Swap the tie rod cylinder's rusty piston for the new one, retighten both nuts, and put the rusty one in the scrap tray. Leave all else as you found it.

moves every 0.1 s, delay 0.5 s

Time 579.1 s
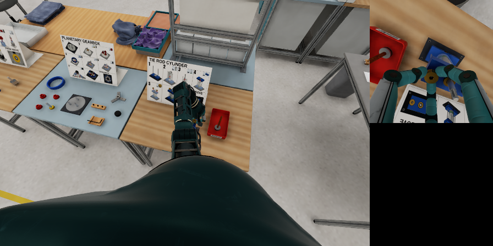C560 R511694361500600500406500533018t500483651i515509651m484509651e497627302

R500497500500514500500
R501497500500511500500
Rt500532477i461478464
hold
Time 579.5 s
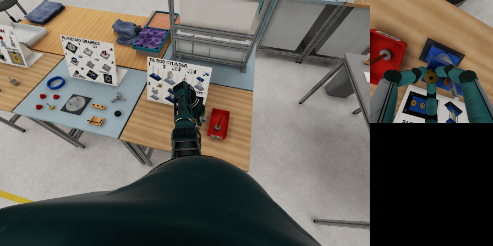C560 R511694361500600500406500534019t500483651i515509651m484509651e498627302

hold
Rt500518490i477487485m523486485
Rt500500501i499500500m501500500
Rt500499500i501500500m499500500
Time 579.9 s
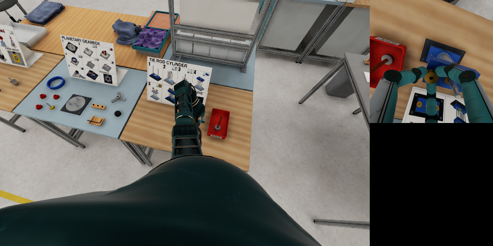C560 R511694361500600499411500545019t500483651i515509651m484509651e498625304

R500498500t500498500
Rt500498499i500500499m499500499
Rt500498500i500500499m498501500
Rt500492500i506504499m493504500
Rt500492501i508505500
hold
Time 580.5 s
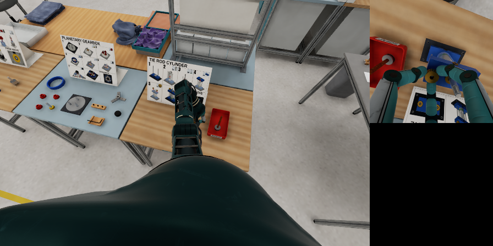C560 R511693361500600500411500546023t500481652i517510652m482510652e498624305

Rt500497501i503502501
R500499499500497500500
R500496499500492500500
R499492500500488500500
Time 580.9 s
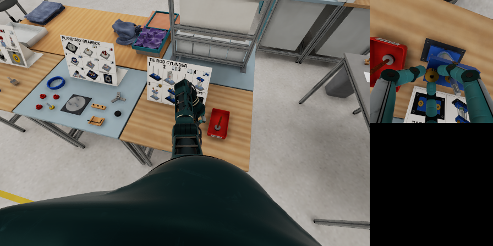C560 R511693361500600500411500546032t500476651i521512652m479512652e498624305

R500489500500485500500
R500487500500483500500
R500486499500482500500
R500488499500486500500
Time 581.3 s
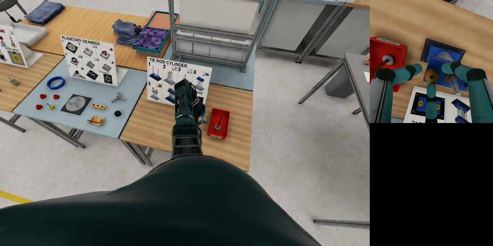C560 R511693361500600500411500545042t500471652i526515652m475514652e498625304

hold
hold
hold
hold
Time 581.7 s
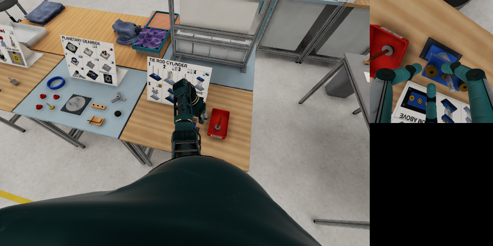C560 R511688361500600500403500525042t500471652i526515653m475514652e498629300

hold
R500501501
R500502501
hold
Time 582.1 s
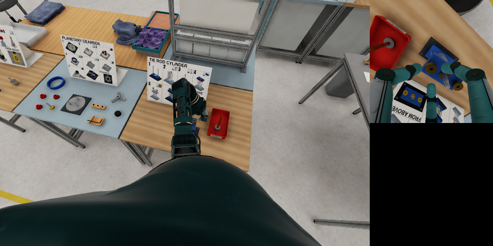C560 R511685361500600500401500513042t500471652i526515653m475514652e497631298

hold
R500492500500492500500
R499485500500484500500
R497487500500482500500
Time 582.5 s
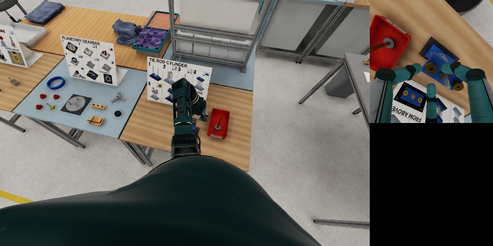C560 R511686361500600500401500513042t500471652i526515653m475514652e497630298

R494492501500482500500
R492494502500481500500
R492495502500481500500
R491496503500483500500
